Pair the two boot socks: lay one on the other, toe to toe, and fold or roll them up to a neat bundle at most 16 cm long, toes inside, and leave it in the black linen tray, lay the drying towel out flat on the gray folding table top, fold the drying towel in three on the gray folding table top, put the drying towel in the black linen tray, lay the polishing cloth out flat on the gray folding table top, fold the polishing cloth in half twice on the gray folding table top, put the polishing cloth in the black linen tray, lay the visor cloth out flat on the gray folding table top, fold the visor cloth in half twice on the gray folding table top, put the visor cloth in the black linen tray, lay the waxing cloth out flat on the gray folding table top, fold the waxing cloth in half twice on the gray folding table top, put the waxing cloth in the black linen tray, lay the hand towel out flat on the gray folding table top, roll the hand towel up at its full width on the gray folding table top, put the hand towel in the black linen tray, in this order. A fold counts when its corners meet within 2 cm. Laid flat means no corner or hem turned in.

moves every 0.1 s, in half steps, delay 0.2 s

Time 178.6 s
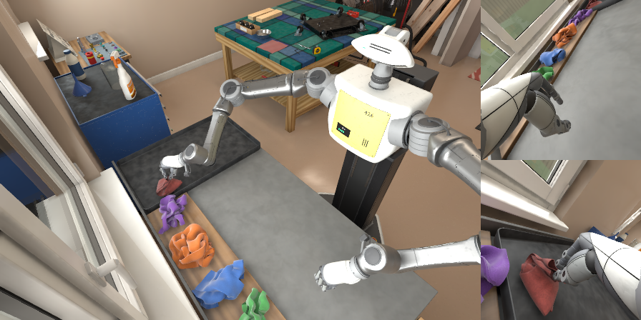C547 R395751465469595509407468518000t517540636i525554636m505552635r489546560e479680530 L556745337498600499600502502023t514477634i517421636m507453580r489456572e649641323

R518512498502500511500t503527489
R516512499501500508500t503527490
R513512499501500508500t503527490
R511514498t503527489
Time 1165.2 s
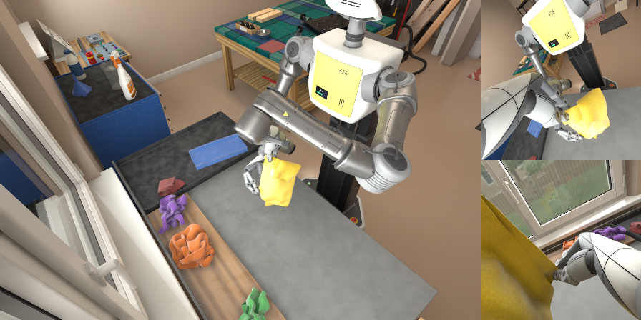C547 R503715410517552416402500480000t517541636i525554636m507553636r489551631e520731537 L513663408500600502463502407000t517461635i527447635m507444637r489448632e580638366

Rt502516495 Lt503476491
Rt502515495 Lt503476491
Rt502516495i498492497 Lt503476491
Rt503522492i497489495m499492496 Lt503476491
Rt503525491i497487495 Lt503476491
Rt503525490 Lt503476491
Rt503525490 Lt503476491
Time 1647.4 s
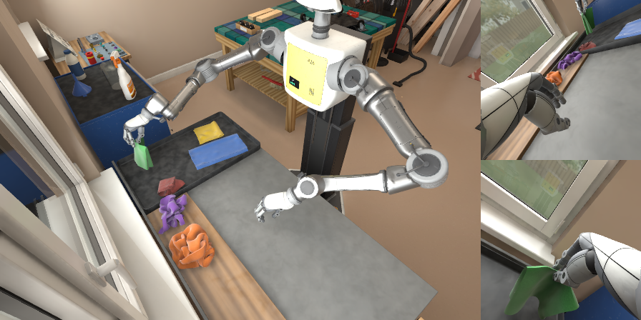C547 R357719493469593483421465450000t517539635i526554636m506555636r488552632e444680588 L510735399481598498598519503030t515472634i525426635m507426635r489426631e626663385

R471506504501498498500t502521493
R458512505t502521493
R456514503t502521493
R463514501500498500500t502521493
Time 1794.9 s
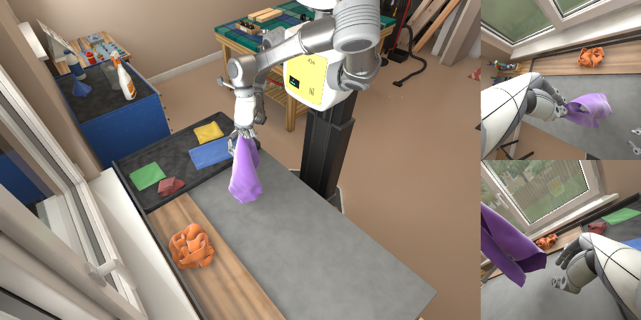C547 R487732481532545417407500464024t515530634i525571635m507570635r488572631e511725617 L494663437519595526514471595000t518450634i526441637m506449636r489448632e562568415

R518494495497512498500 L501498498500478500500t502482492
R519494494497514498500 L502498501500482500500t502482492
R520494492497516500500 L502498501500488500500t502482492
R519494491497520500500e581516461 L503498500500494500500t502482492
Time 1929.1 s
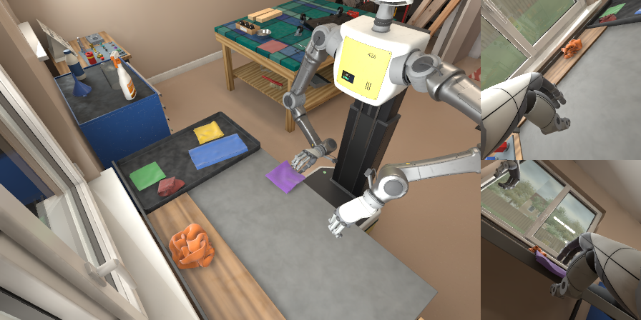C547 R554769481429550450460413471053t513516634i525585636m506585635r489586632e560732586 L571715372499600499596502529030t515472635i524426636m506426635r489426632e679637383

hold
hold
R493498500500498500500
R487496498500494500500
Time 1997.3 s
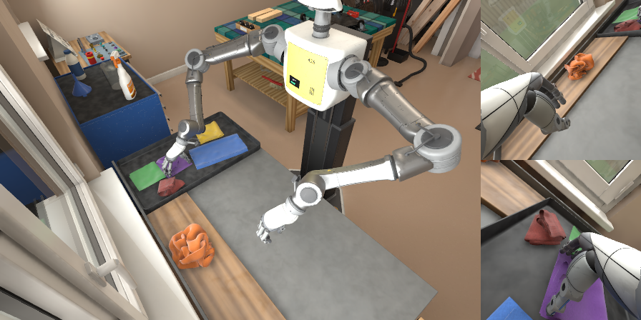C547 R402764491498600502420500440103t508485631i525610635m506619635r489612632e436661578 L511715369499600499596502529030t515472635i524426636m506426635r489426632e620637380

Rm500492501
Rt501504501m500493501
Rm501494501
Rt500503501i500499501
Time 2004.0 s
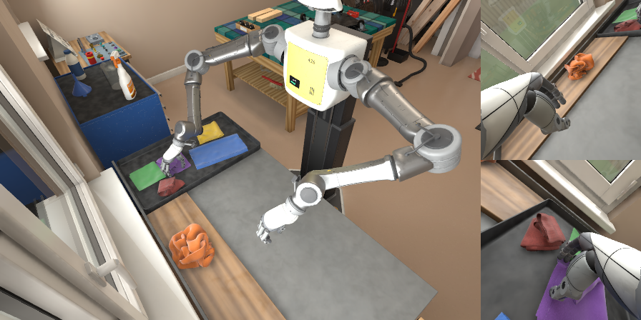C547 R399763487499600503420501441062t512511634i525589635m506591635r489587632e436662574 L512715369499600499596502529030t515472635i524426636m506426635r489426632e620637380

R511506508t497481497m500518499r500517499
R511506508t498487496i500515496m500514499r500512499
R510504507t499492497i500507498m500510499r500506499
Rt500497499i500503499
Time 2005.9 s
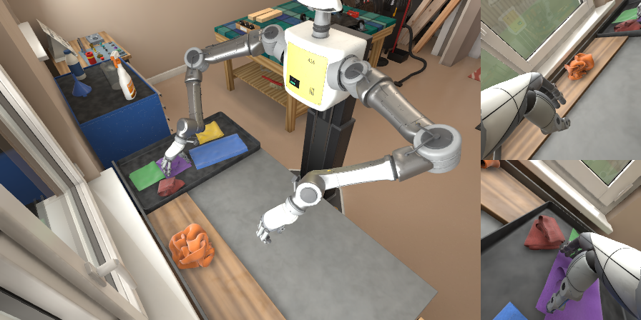C547 R402760489499600502420501441103t509490633i525612635m507611636r489613631e436660578 L511715369499600499596502529030t515472635i524426636m506426635r489426632e620637380

hold
hold
R504496505t501506501i500496501m500498500r500496500
R506492509t501510501i500492501m500494500r500493500
R507490515499500502500t502512501i500490501m500491500r500490500
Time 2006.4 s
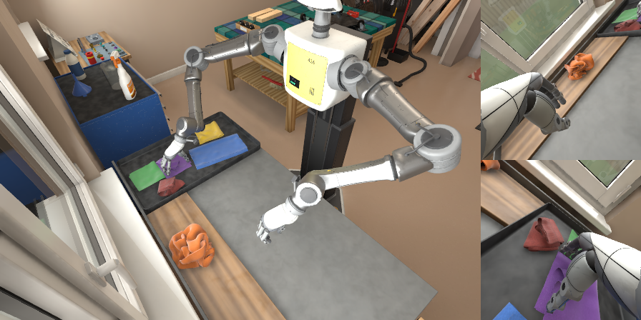C547 R402759489499600502420501441103t509490633i525612635m506612636r489613631e435659578 L511715369499600499596502529030t515472635i524426636m506426635r489426632e620637380

R507490517498500503500t502511500i500490499m500489499r500490500
R506492519t502510500i500491499m500489499r500489500
R506492519499500502500t502510500i500491500m500489500r500489500
R507494517499500502500t502511500i500491500m500489500r500489500
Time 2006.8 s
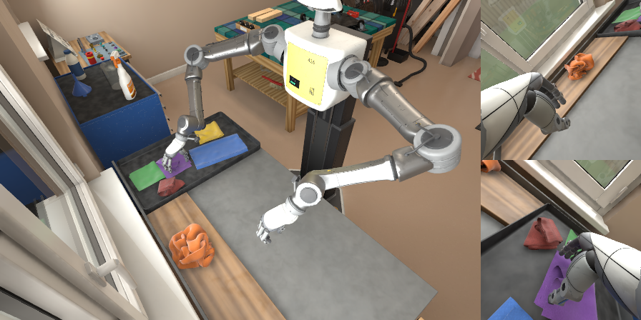C547 R404757491498600502420500440082t511503634i525601636m506603636r489603631e436658581 L511715369499600499596502529030t515472635i524426636m506426635r489426632e620637380

R507496517498500503500t502511500i500490500m500489500r500489500
R509496519t502510500i500489500m500489500r500489500
R510496517499500502500t501509500i500489500m500489500r500489500
R507496517499500502500t501508500i500489500m500489500r500489500
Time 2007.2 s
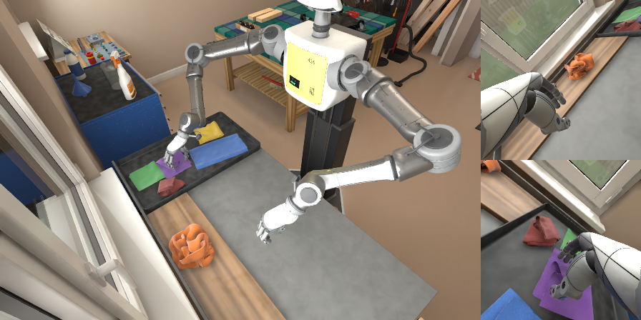C547 R404756495496600501420497441056t513516634i525589635m506589635r489589631e436658585 L511715369499600499596502529030t515472635i524426636m506426635r489426632e620637380

R507498517498500503500t501508500i500489500m500489500r500489500
R510500517t501509500i500489500m500489500r500489500
R510500517t501509500i500489500m500489500r500489500e501498508
R507500517499500502500t501509500i500492500m500490500r500495500
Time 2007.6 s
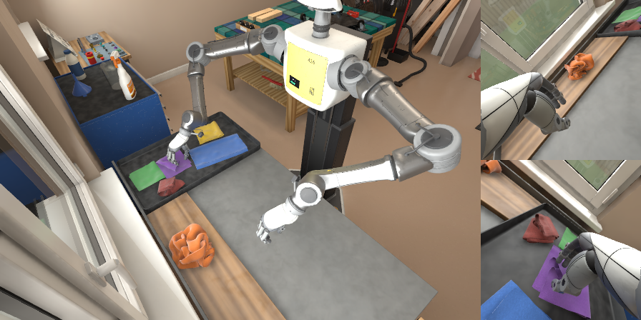C547 R406756498495600500420495441032t515526634i525575636m506575635r489575631e437658590 L511715369499600499596502529030t515472635i524426636m506426635r489426632e620637380

R506502516t501508500i500494500m500495500r500495500
R509508516t500503500i500496500m500496500r500496500
R509510516t500503500
R506508512499500502500t500505498i499495498m500497499
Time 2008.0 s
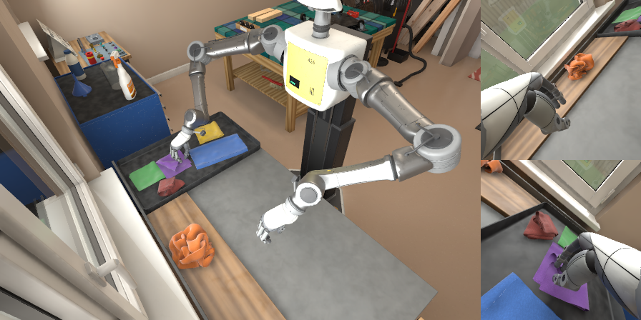C547 R407756501493600499420494441010t516537634i525564636m506563635r489565631e438658593 L511715369499600499596502529030t515472635i524426636m506426635r489426632e620637380

R506504509t500500501i500499500m501500500
Rt500500501
Rt500499501
hold
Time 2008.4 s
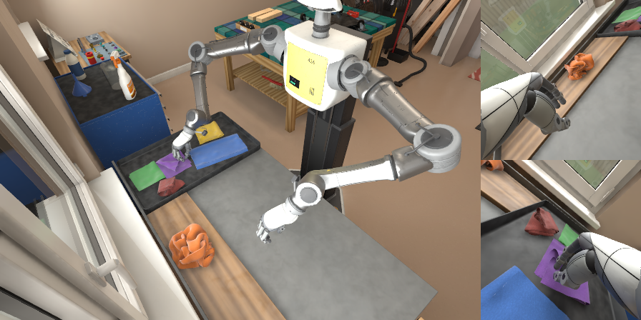C547 R409758503493600498420493441002t517541633i524559635m506560635r489562631e439660595 L511715369499600499596502529030t515472635i524426636m506426635r489426632e620637380

hold
R500502503
R499504502
R502508501
R502510501
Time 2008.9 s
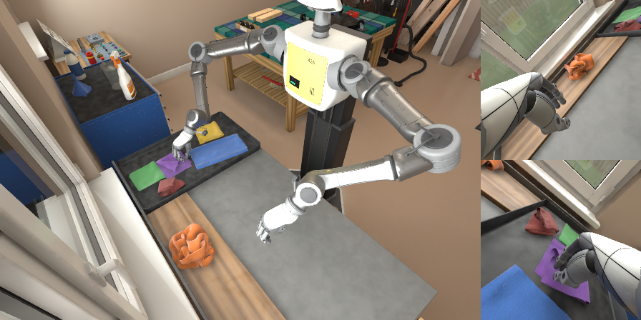C547 R409758504493600498420493441004t517540634i525561636m507561635r489561631e439660595 L511715369499600499596502529030t515472635i524426636m506426635r489426632e620637380

R502512501
R502510501
R502510504
R502506504
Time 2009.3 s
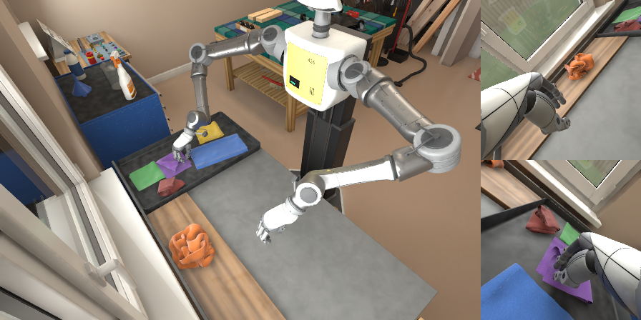C547 R408761504493600498420493441004t517540634i525561636m507561635r489561631e439662594 L511715369499600499596502529030t515472635i524426636m506426635r489426632e620637380

hold
hold
R502500501
hold
R502502501
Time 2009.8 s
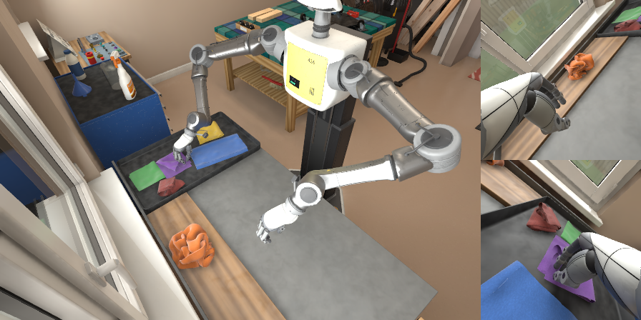C547 R409762504493600498420493441004t517540634i525561636m507561635r489561631e440663594 L511715369499600499596502529030t515472635i524426636m506426635r489426632e620637380

R500502503
R500502503
R502504501t500499500
hold
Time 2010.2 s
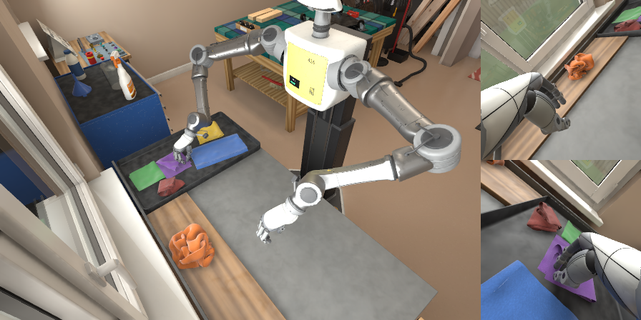C547 R409763504493600498420493441004t517541634i525561636m507561635r489561631e440664594 L511715369499600499596502529030t515472635i524426636m506426635r489426632e620637380

R500502503
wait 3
Ri500500499
Rt500498501
hold
hold
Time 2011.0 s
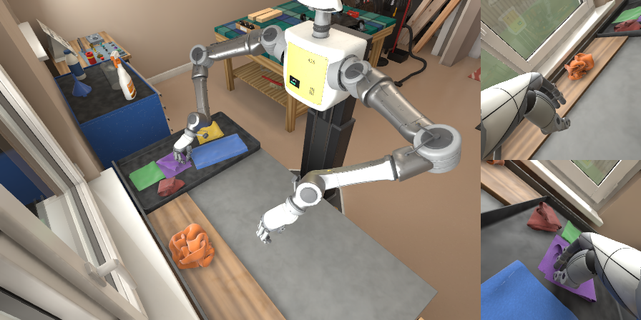C547 R409763504493600498420493441004t517541634i525561636m507561635r489561631e440664594 L511715369499600499596502529030t515472635i524426636m506426635r489426632e620637380

Ri500500501
R500502500t499496501i500502501m500502500r500502500
R497502498t499491500i500505500m500505500r500506500
R493502495t498487500i500509500m500508500r500509500
R492502494t497483499i500511500m500510500r500510500
R492502494t497481499i500511500m500511500r500511500
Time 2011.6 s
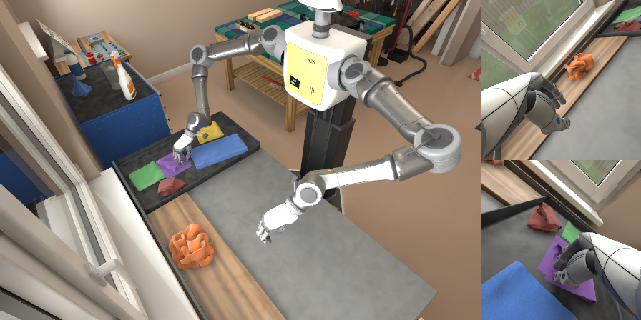C547 R408763503493600498420493441008t517538635i525563635m507563635r489564631e440664594 L511715369499600499596502529030t515472635i524426636m506426635r489426632e620637380

R493502495t497479498i500511500m499511500r500511500
R493502495t497479498i500511500m499511500r500511500
R492500494t497480498i500512500m500511500r500511500
R492500494t497482498i500513500m500511500r500511500
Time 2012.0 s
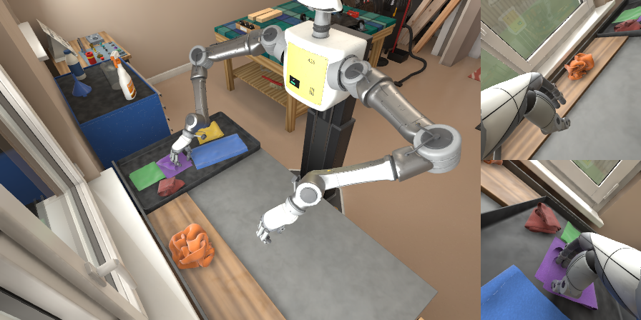C547 R406763502493600499420494440039t514521633i525576635m507576635r489577631e439664592 L511715369499600499596502529030t515472635i524426636m506426635r489426632e620637380

R492500494t499492500i500513500m500512500r500511500
R492500494t500501502i500511500m500512500r500511500
R493500493t500501503i500510500m500511500r500511500
R493502493t500499502i500510500m500511500r500511500
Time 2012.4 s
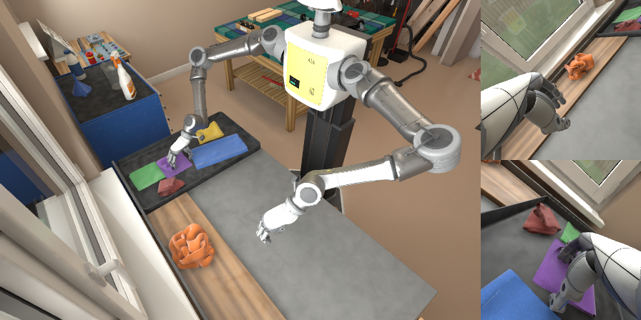C547 R404763500493600499420494441076t510499631i525591635m506590635r489591631e439665591 L511715369499600499596502529030t515472635i524426636m506426635r489426632e620637380

R493504493t499495501i500510500m500511500r500511500
R492502494t499491499i500510500m500511500r500511500
R492502494t499491498i500504500m500508500r500508500
R492500494i500504499
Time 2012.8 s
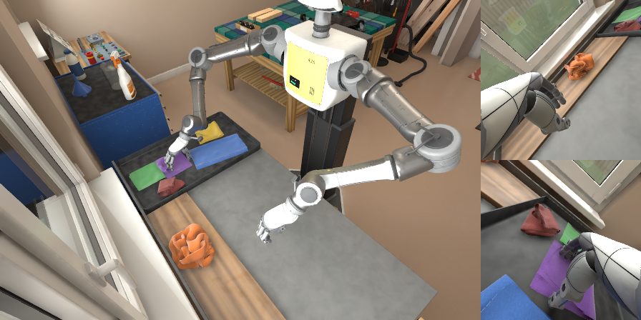C547 R403763499493600499420494440093t510496633i525605636m506605635r489605632e439665589 L512715369499600499596502529030t515472635i524426636m506426635r489426632e620637380

R492500494t500498499
R492500494t500501500
R492500494t500503501
R493500493t501504502
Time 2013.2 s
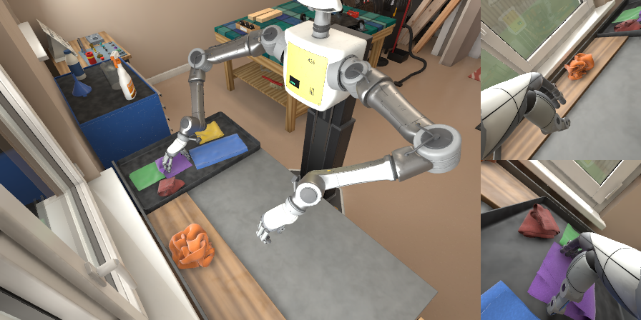C547 R401764497493600499420494441103t508487631i525612635m507612636r489613632e438665587 L511715369499600499596502529030t515472635i524426636m506426635r489426632e620637380

Rt501505502
Rt501506502
R500502503t501507502
hold
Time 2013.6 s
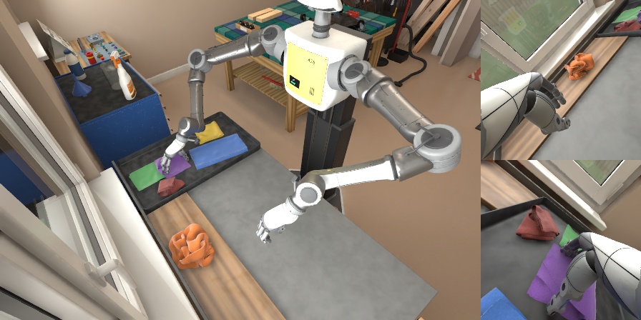C547 R399764495493600499420494440103t508488632i525612635m507612636r489613632e438665585 L511715369499600499596502529030t515472635i524426636m506426635r489426632e620637380

Rt501506502
Rt501505501
Rt501504500
R497500500
R494496498
R492488497
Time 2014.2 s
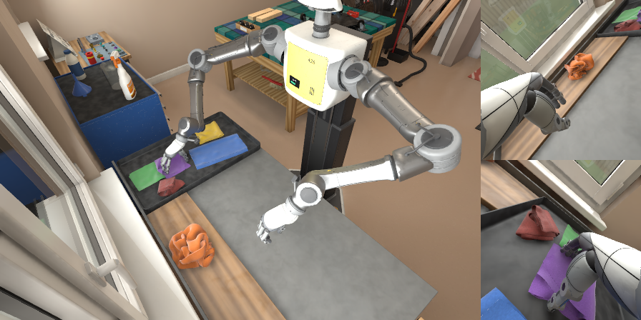C547 R399764495493600499420494440103t509491633i525612635m507612636r489613632e438665585 L511715369499600499596502529030t515472635i524426636m506426635r489426632e620637380

R492480497t500500501
R493474495t499497501
R495474497t499496500
R498476499
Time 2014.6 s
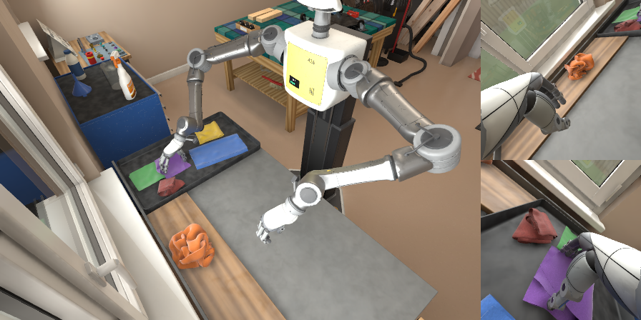C547 R397761494493600499420494441103t509493633i525612635m507612636r489613632e438664585 L511715369499600499596502529030t515472635i524426636m506426635r489426632e620637380

R500476500502498497500
R501476498508496489500
R501476498513492482500
R504476498515490481500
